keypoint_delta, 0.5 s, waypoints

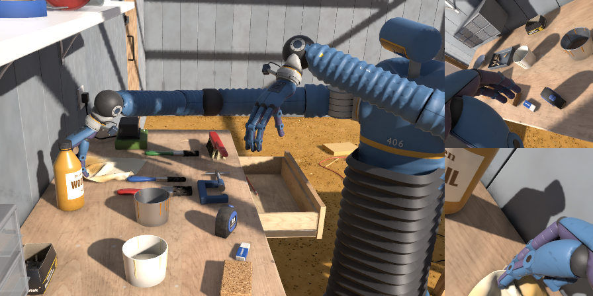R -421 552 1226, 1 100 0, -94 1 -35, 0, tips 15 27 144, 15 42 143, 7 38 71, -9 36 57. L 126 356 1042, 0 100 0, 64 0 77, 116, tips 15 27 139, 23 -111 142, 6 -111 142, -10 -112 137. Camera 742, 1 35 94, 100 -3 0

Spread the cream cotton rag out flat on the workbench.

R500500500517500505483500493t499490500i499524499m500495508r500496513 L501500500
